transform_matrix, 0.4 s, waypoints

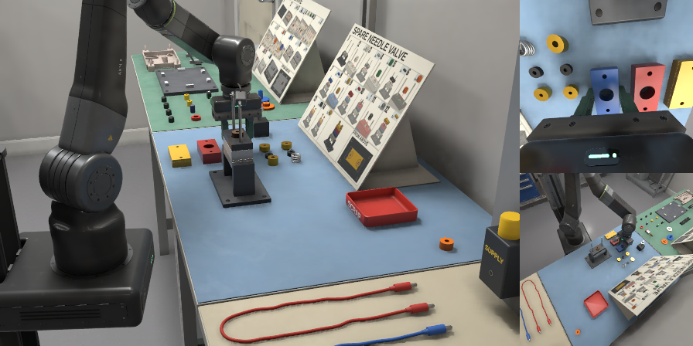R 365 292 22, 0 0 -100, -98 -20 0, 43. Base. Camera 363 -1150 598, 3 91 -41, 100 -4 -1
matrix: 0.199 -0.980 -0.001 0.365 -0.980 -0.199 -0.002 0.292 0.002 0.001 -1.000 0.022; gripper: 0.043
base: 0.000 0.000 0.000

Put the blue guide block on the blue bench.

matrix: 0.199 -0.980 0.000 0.365 -0.980 -0.199 0.000 0.292 0.000 0.000 -1.000 0.017; gripper: 0.038
